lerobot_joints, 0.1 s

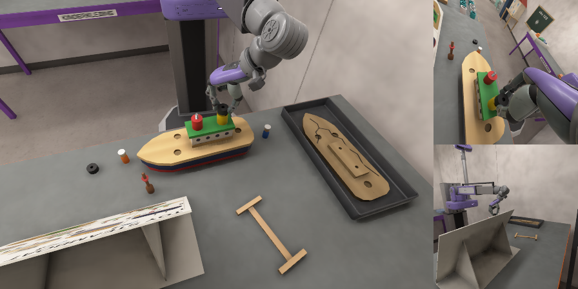R joints -10 89 196 -28 -114 129, 667 14 173, 1 0 -100, -57 -82 0, 23, tips 14 26 122, 24 64 123, 7 64 122, -7 29 64, -17 31 56. Torso joints 709. Base. Camera 1102 -80 574, -61 11 -79, 17 99 1
{"j1.pos": -9.6, "j2.pos": 88.8, "j3.pos": 195.9, "j4.pos": -27.9, "j5.pos": -113.5, "j6.pos": 128.8, "grip.pos": 25, "thumb_x.pos": 14.2, "thumb_y.pos": 25.7, "thumb_z.pos": 122.0, "index_x.pos": 23.6, "index_y.pos": 63.8, "index_z.pos": 123.0, "middle_x.pos": 6.9, "middle_y.pos": 64.1, "middle_z.pos": 122.4, "ring_x.pos": -7.4, "ring_y.pos": 28.9, "ring_z.pos": 63.5, "little_x.pos": -17.1, "little_y.pos": 31.3, "little_z.pos": 56.3, "t1.pos": 709.1, "forward.pos": 0.0, "left.pos": 0.0, "turn_left.pos": 0.0}

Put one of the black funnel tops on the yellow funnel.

{"j1.pos": -9.7, "j2.pos": 88.7, "j3.pos": 195.6, "j4.pos": -28.5, "j5.pos": -113.3, "j6.pos": 127.4, "grip.pos": 26, "thumb_x.pos": 14.5, "thumb_y.pos": 25.6, "thumb_z.pos": 121.9, "index_x.pos": 23.9, "index_y.pos": 64.6, "index_z.pos": 123.0, "middle_x.pos": 6.8, "middle_y.pos": 64.7, "middle_z.pos": 122.4, "ring_x.pos": -7.5, "ring_y.pos": 28.9, "ring_z.pos": 63.5, "little_x.pos": -16.7, "little_y.pos": 31.4, "little_z.pos": 57.0, "t1.pos": 709.1, "forward.pos": 0.0, "left.pos": 0.0, "turn_left.pos": 0.0}
